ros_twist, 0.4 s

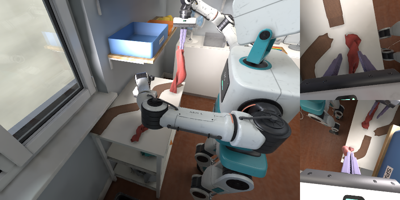R 387 -374 1164, -2 15 -99, 99 15 0, 2. L 505 -40 883, -2 -19 -98, -100 7 0, 62. Base. Camera 254 578 1545, 27 -70 -66, -94 -34 -2

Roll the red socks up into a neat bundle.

right_twist: {linear: {x: 0.002, y: -0.004, z: 0.035}, angular: {x: 0.22, y: 0.04, z: 0.00}}
right_gripper: {position: 0.005}
left_twist: {linear: {x: -0.015, y: -0.129, z: -0.049}, angular: {x: 0.10, y: -0.02, z: 0.08}}
left_gripper: {position: 0.068}
cmd_vel: {linear: {x: 0.000, y: 0.000}, angular: {z: 0.000}}
